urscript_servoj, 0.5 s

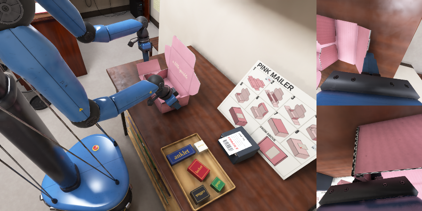R joints -17 3 83 -14 -56 21, 556 -116 26, 54 -5 -84, 1 100 -5, 15. L joints 12 21 68 15 -91 -13, 548 260 45, 1 -26 -97, 1 97 -26, 0. Torso joints 749. Base. Camera 172 -641 764, 30 58 -76, 90 -43 3
servoj([-0.2977, 0.0587, 1.4400, -0.2469, -0.9721, 0.3734]) # right
rq_move(215) # right
servoj([0.2141, 0.3608, 1.1811, 0.2554, -1.5927, -0.2245]) # left
rq_move(255) # left
set_torso([0.749])
set_base([0.000, 0.000, 0.0000])

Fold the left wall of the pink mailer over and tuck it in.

servoj([-0.3044, 0.0562, 1.4260, -0.2822, -0.9486, 0.3929]) # right
rq_move(228) # right
servoj([0.1449, 0.3402, 1.2546, 0.2984, -1.6368, -0.1382]) # left
set_base([0.000, 0.000, 0.0001])
